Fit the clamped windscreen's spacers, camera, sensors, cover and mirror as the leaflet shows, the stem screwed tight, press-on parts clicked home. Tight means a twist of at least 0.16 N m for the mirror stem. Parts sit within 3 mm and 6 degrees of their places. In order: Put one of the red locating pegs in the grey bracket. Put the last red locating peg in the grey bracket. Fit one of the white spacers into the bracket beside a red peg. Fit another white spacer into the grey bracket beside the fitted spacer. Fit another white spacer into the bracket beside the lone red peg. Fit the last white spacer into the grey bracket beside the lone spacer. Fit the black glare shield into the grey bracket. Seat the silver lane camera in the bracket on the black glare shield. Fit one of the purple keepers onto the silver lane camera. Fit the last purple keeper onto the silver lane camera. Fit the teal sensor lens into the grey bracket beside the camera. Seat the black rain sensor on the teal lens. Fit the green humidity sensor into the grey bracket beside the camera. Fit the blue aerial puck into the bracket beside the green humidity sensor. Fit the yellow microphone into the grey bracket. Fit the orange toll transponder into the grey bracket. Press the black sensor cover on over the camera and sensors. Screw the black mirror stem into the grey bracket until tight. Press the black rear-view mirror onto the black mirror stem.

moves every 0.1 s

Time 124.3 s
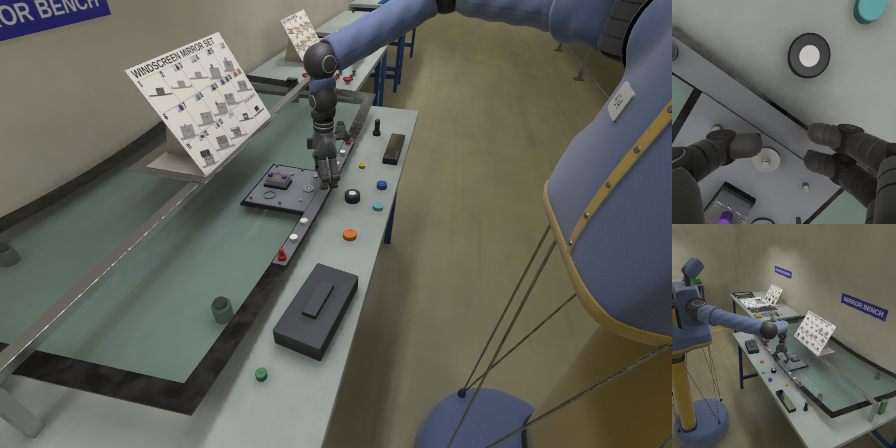C540 R494660494499600502530502405041t500468659i515531660m485531660e580534545

R551509486499499499500
R551509486
R552510485e528505508
R550510486500499499500e526504507
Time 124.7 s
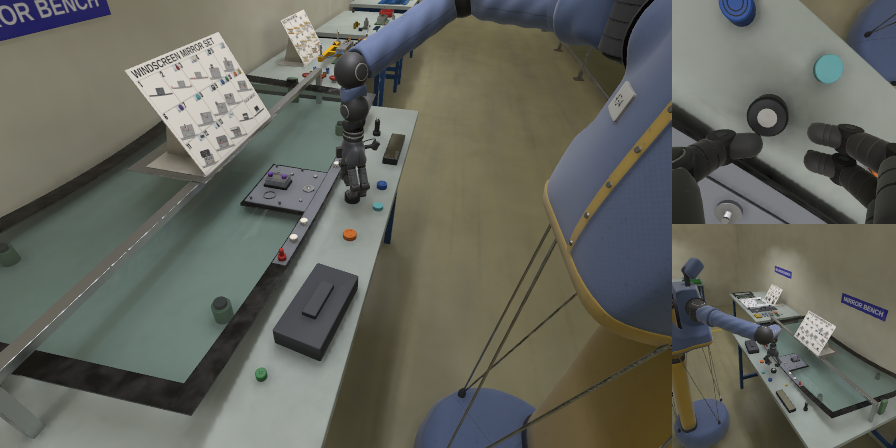C540 R515665488500600501530501405041t500468659i515531660m485531660e593537550

R548511486e527507507
R544513487e525508506
R531512491
R518510494
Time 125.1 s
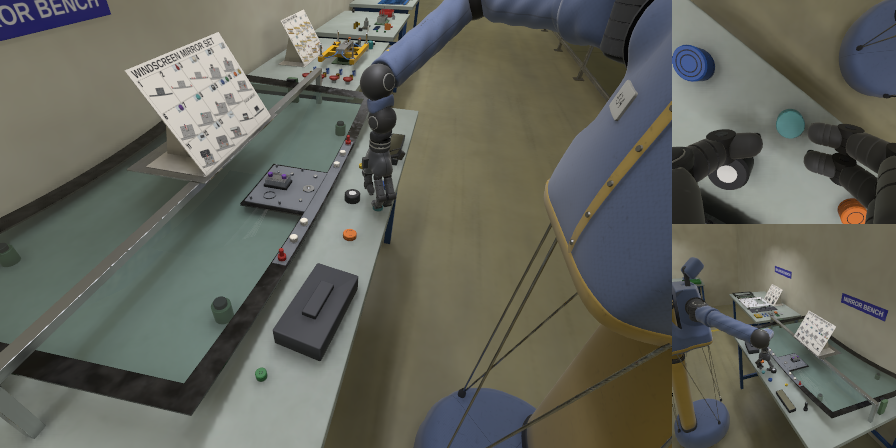C540 R533670483500600501531501405041t500468659i515531660m485531660e602540552

R509506497
R503501498
hold
hold
R501499499
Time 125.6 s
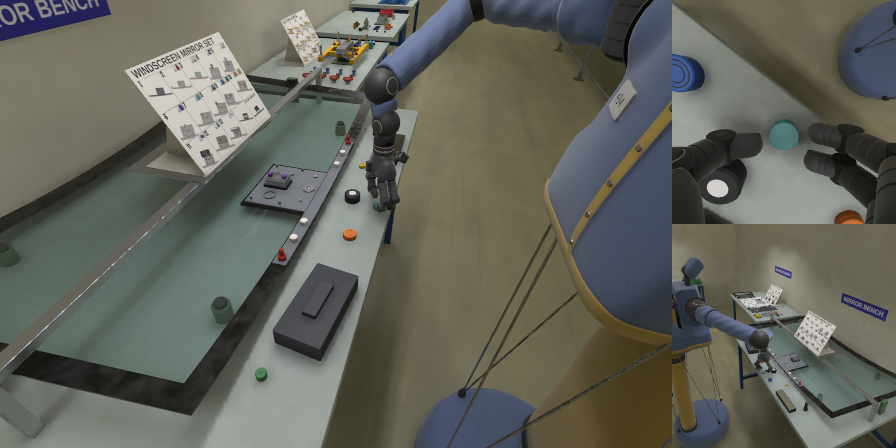C540 R535672483500600501531501405041t500468659i515531660m485531660e603540552

R500501500499499501500
R499503502
R500503502
R500504500500499500500
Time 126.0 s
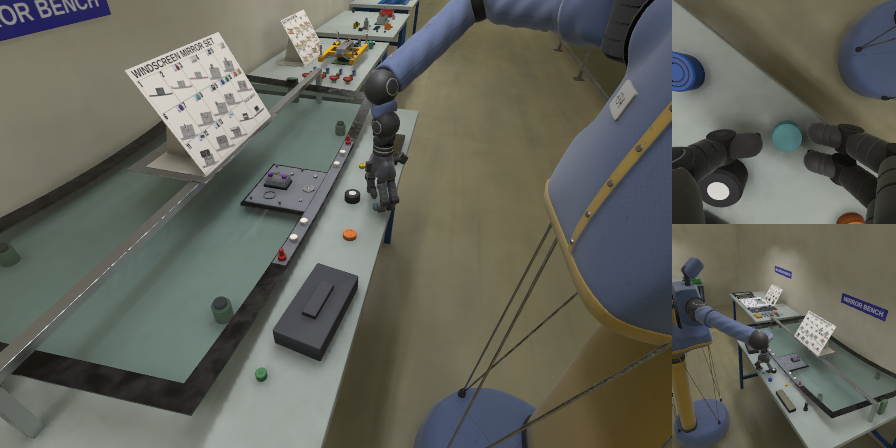C540 R534673484500600500532500405041t500468659i515531660m485531660e604541552

R500505498
R500505498
R501504499
R501503499
